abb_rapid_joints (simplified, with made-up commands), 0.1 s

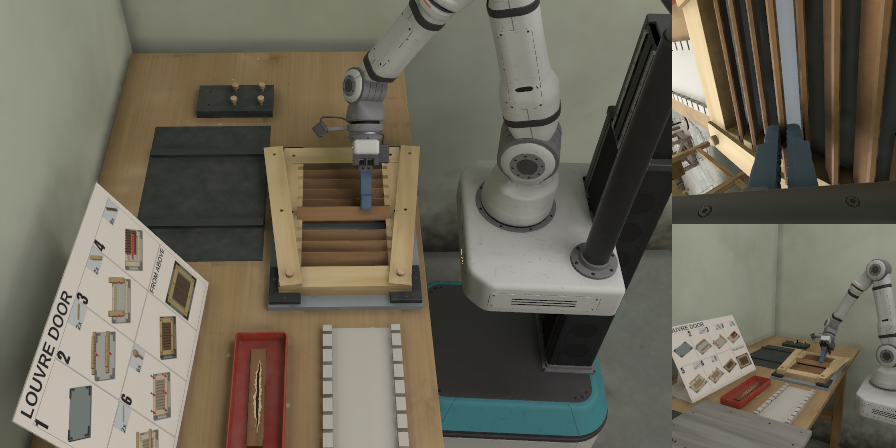R joints 10 10 140 54 58 -55, 371 99 45, -4 71 -71, 4 -71 -71, 5. Torso joints 380. Base. Camera 374 1135 1175, 3 -66 -75, -100 -5 0
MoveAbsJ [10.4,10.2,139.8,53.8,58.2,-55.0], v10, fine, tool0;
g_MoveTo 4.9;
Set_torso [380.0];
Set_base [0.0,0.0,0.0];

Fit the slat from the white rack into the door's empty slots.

MoveAbsJ [10.0,10.5,139.9,54.3,57.8,-55.3], v20, fine, tool0;
g_MoveTo 4.4;
Set_base [0.2,0.0,0.0];
